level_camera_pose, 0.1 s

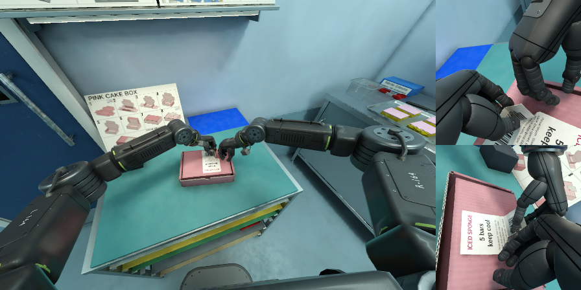R 32 489 389, -6 99 -12, -87 0 49, 10, tips 12 27 105, 18 49 105, 4 51 106, -11 50 102, -23 52 92. L -26 491 420, 26 95 -18, -51 -3 -86, 0, tips 13 -36 104, 18 -49 105, 3 -42 105, -10 -41 102, -23 -43 92. Base. Head -5 46. Camera 1452, 0 72 69, 100 0 0
R508622347494599488413500549010t500500500i500500500m500500500r500500500l500500500 L494623355526595482449497414000t500500500i500500500m500500500r500500500l500500500 B500500500 E500500

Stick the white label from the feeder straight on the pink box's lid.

R504622342492599489422500562008t500502499l500499500 L493623355526595482449497414000t499498500i500502499m500501499 E499500
